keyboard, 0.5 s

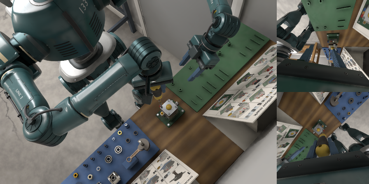R -76 652 299, 0 100 0, -99 0 -13, 33. L 28 728 400, -55 81 -20, 35 0 -94, 60. Base. Camera 888, -18 89 41, 98 20 0

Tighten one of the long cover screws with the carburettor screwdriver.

R> d2 s1 e59 x33
